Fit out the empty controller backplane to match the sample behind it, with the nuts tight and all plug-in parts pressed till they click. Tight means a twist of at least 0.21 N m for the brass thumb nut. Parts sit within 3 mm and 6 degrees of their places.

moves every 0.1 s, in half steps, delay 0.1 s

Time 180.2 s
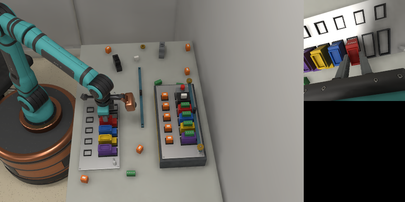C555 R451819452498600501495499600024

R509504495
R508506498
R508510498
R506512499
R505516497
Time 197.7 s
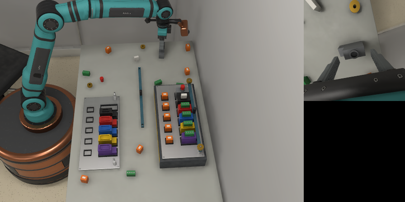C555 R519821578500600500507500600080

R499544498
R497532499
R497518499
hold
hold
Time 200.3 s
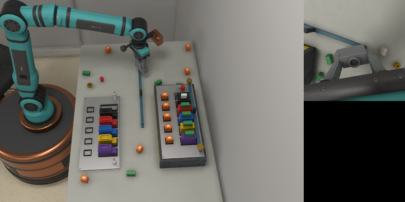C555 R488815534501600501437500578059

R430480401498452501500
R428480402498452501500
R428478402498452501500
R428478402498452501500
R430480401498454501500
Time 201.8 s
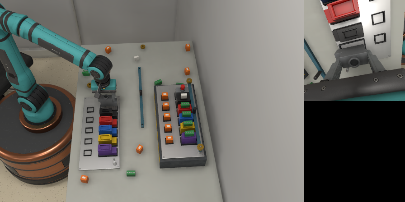C555 R449820478501600500400501495059

R496506497500498500500
hold
R498498501
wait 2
R497500504
R497502504
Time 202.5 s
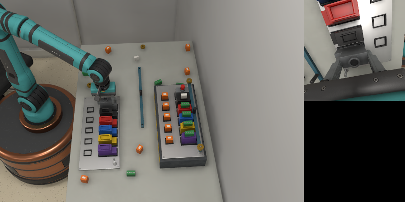C555 R448823477500600500400500494059

R497504504
R497506504
R498508501
R498510501
R498514501
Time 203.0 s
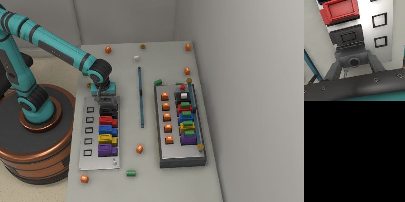C555 R448824477500600500400500494059

R498514501
R498516501
R498510501
hold
hold
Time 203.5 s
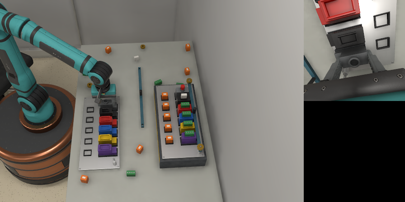C555 R448827477500600500400500494059

R498498501
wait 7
R498496501500500500513
R498498501
hold
hold
hold
R498482501
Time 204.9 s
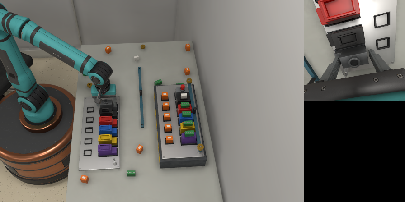C555 R448827477500600500400500494072

R499458503
R514436511
R538426526500498500500
R571440542500496500500
R596462557500494500500
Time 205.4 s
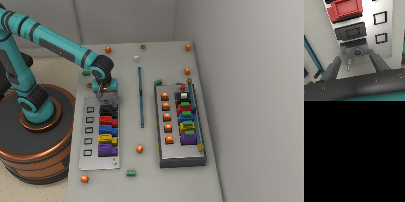C555 R452818480500600500400500493072

R613482568500494500500
R619494572499494498500
R622496572499494498500
R622496572501492497500
R623496574502492499500
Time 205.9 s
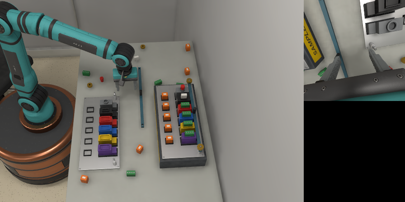C555 R476814493500600499401500489072

R623498574502492499500
R623504574
R622510572499494498500
R620516573499494498500
R620518573501492497500
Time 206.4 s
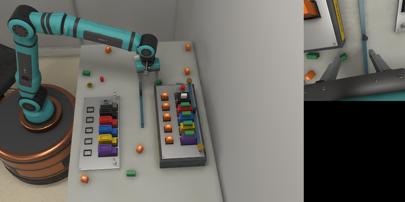C555 R502815508500600499401500484072

R620520573
R621520571502494499500
R622522572500494500500
R621522571500492500500
R617520571
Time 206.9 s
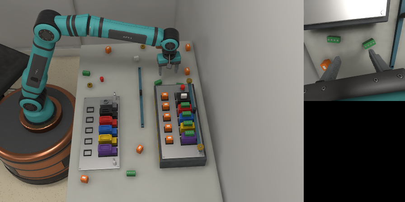C555 R528820523500600500402499480072

R613518568501494497500
R601518561501494497500
R586516550
R559512537
hold
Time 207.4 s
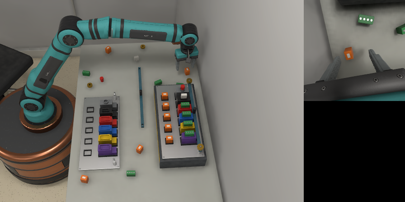C555 R550824536500600500403500476072

R511500508
hold
hold
hold
R498512501500498500470
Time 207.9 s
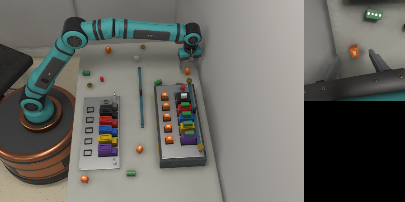C555 R552825538501600500403500476072

R498526501
R498540501
R498542501
R498534501
R498524501
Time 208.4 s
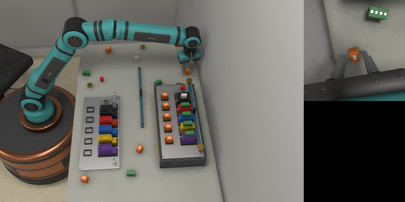C555 R552831538500600500403500475042

R498512501500500500500
hold
hold
hold
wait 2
R498496501500500500460
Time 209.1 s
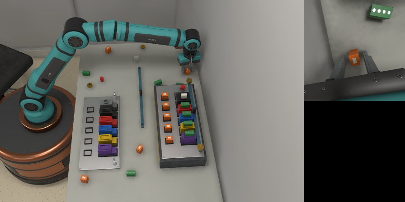C555 R552834538500600500403500475042

R498496501500500500460
R498496501500500500470
hold
R495484498
R489460492500502500500
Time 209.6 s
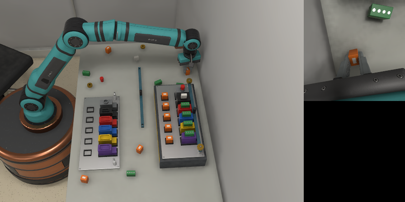C555 R552834538500600500403500475021

R474440475500510500500
R450432451500520500500
R429434431500530500500
R415436417500534500500
R410438411500536500500
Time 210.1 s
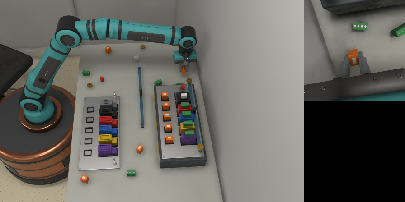C555 R544823529500600500401500487021

R407440410500538500500
R406442409498538501500
R406444409498538501500
R405456405498540501500
R402470404500540500500
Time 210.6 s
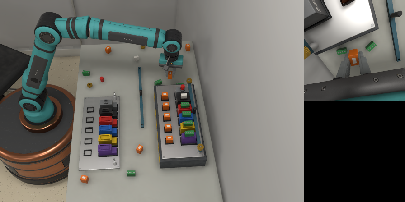C555 R525811510500600500401500514021

R399484403500540500500
R398492401498540501500
R398496401498542501500
R398500401498542501500
R398500401500542500500
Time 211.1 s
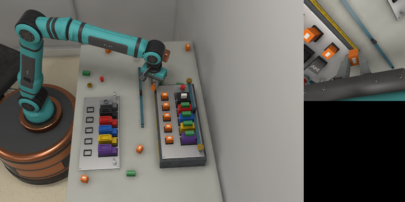C555 R505809489500600500410500543021

R398502401500542500500
R398500401498542501500
R398502401498540501500
R398502401498540501500
R398502401498540501500
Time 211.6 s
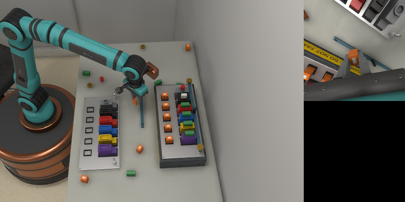C555 R484810468500600501427500568021

R398502401498542501500
R398500401498542501500
R398502401498542501500
R398502401498540501500
R398502401498540501500
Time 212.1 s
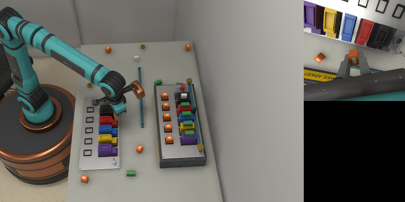C555 R463811447500600501450500587021

R397500400498540501500
R400506401498542501500
R401516402498540501500
R409536409498538501500
R419558420498532501500
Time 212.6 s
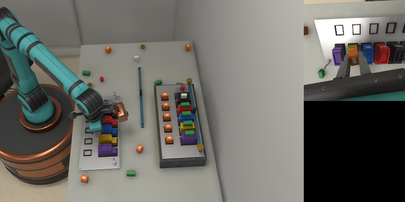C555 R443813426500600500478500598021

R437574438498526501500
R455578456498518501500
R471562474
R485536488499504498500
R492512497499502498500
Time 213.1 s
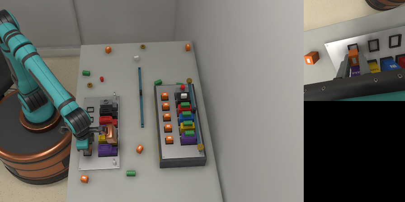C555 R432827415500600500493500600021

hold
R498498501
hold
hold
R498502501
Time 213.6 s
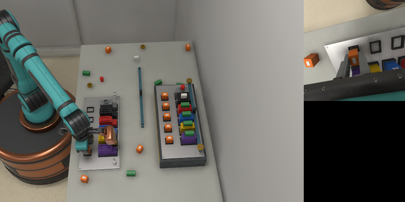C555 R431828415500600500494500600021

R496506502
R496510502
R496510502
R498514501
R498516501
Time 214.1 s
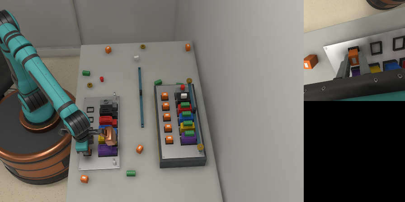C555 R431830415500600500494500600021

R498524501
R498528501
R498526501
hold
R498510501
R498504501
R498500501
R498498501
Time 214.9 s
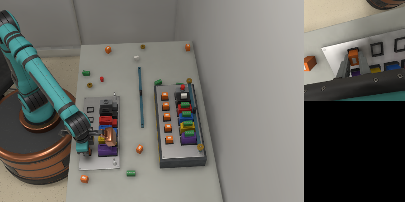C555 R431832415500600500494500600021

hold
R498496501
hold
hold
R498498501500500500521
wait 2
R498496501
R498484501
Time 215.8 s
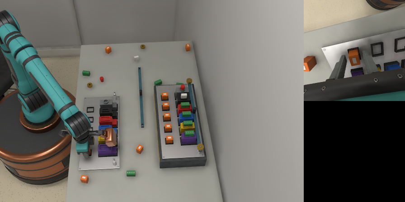C555 R431832415500600500494500600042

R498462501
R500446487500504500500
R498440461500510500500
R499452428500516500500
R501474401500522500500
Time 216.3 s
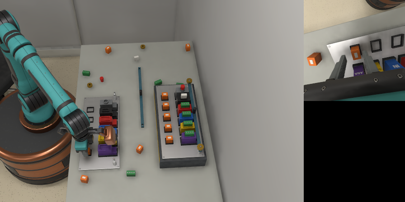C555 R431825413500600500496500600042

R502494389500526500500
R500506386500526500500
R499510397498524501500
R498512413498520501500
R500510439497514499500
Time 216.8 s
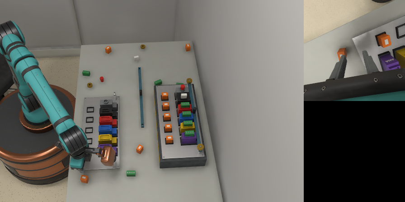C555 R432823391500600501513499599042

R499504467
R498500487
hold
R498498501500500500500
hold
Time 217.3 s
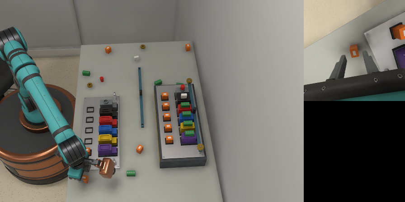C555 R432825383500600500519500598042

hold
R498496501
hold
hold
R499494503
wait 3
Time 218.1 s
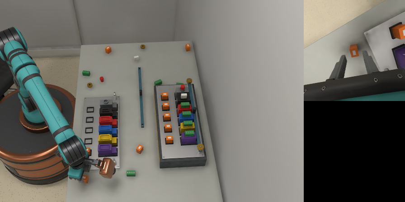C555 R432825383500600500519500598042

R496498502
hold
R496500502
R496512502500504500500
R496526502
R496538502500504500500
R498542501
R498536501
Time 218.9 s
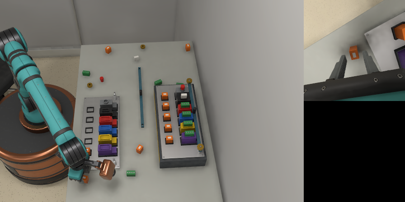C555 R432828383500600500521500598042

R498526501
hold
hold
hold
hold
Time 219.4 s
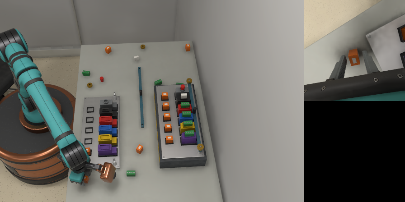C555 R432834383500600500521500598042

hold
R498498501
R498500501
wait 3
R499496503500500500460
R499496503500500500460
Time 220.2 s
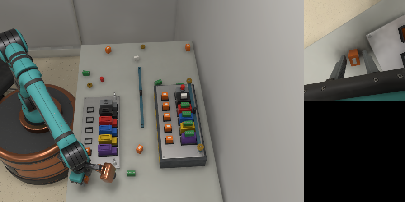C555 R432834383500600500521500598042

R498496501500500500460
R496498502
R496494502
R498474510
R497450521500498500500
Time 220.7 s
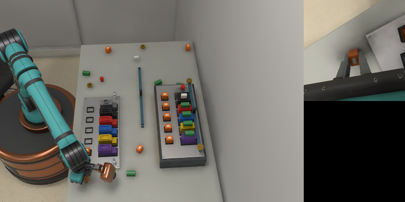C555 R432834383500600500521500598021

R496436554500492500500
R494436586500486500500
R495442613499480498500
R495448626500478500500
R494460633500478500500
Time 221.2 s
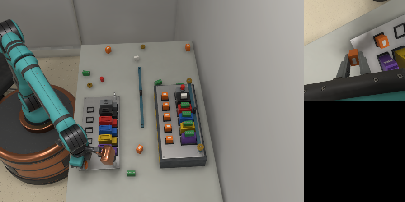C555 R431823397500600500513500599021

R493474636502478499500
R493502632502478499500
R494526620502480499500
R495548592502484499500
R497556564
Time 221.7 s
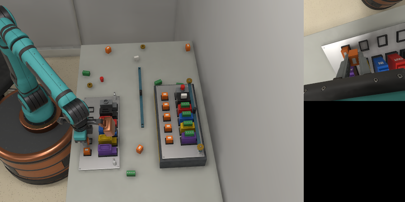C555 R430822424500600500497500600021

R498540535
R497522517500498500500
hold
hold
hold
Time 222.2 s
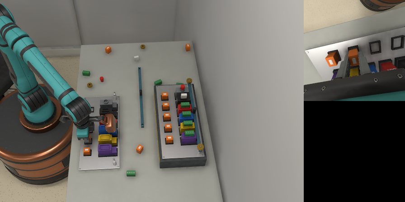C555 R430829430500600500494500600021

R498500501
R498504501
R498510501
R498512501
R498514501
R498516501
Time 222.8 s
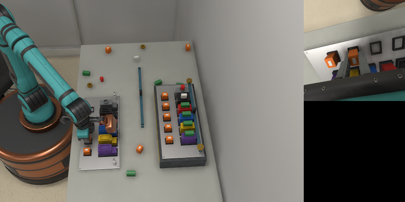C555 R430830430500600500494500600021

R498522501
R498526501
R498526501
R498518501
R498510501
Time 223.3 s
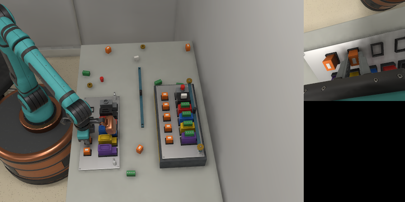C555 R430832430500600500494500600021

R498502501
R498498501
R498496501
hold
hold
R498496501500498500521
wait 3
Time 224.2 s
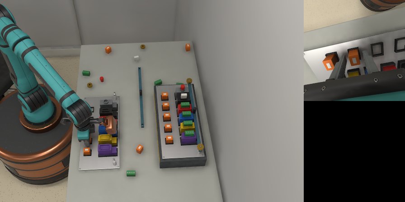C555 R430832430500600500493500600042

R496494502
R499474503
R504450500499498498500
R523426497499490498500
R544416493500480500500
R568426488500468500500
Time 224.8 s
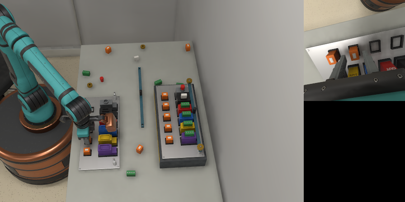C555 R431826430500600500492500600042

R585444486500460500500
R593466484500456500500
R597482484500454500500
R599492483500454500500
R599498483500454500500
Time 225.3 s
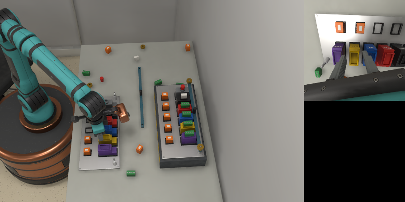C555 R448815427500600500465500594042

R599504483500454500500
R599510483499456498500
R599520483501454497500
R597526484501454497500
R595530483500456500500
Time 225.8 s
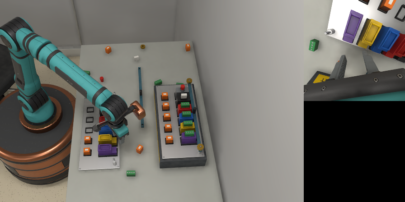C555 R470817423500600500436500577042

R589530486500458500500
R579528487500464500500
R562526489499470498500
R539516493499482498500
hold
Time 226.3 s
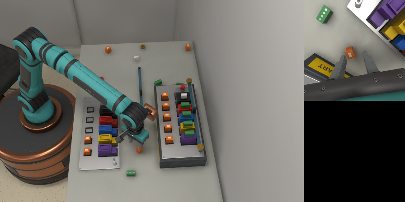C555 R488824419500600500417500555042

hold
hold
hold
R500512500
R500528500
R498540501
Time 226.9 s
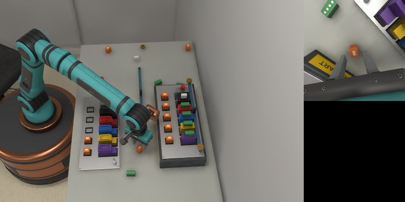C555 R490825419500600500415500552042

R498542501
R496534502
R498524501
hold
hold
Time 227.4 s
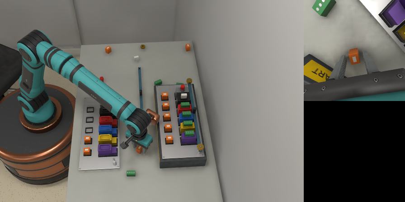C555 R491833419500600500415500552042

hold
hold
R499496503500500500460
R499496503500500500460
R498498501500500500468
hold
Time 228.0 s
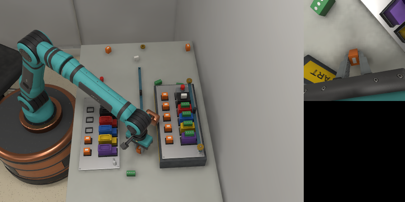C555 R491834419500600500415500552021

R496484502
R496458502
R480434510500508500500
R456422520500518500500
R428424530500532500500
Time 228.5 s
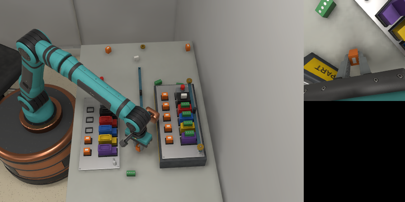C555 R489828419500600500416500554021

R406432541500540500500
R395442545500546500500
R390446549500548500500
R389454547500550500500
R389466547500550500500
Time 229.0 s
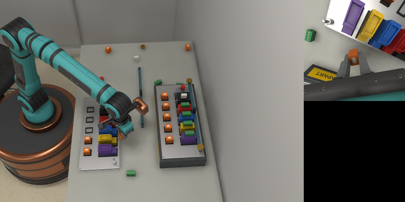C555 R470815428500600500436500577021

R389478547500548500500
R390488549501548502500
R390498549501548502500
R389508547500550500500
R395530545500546500500
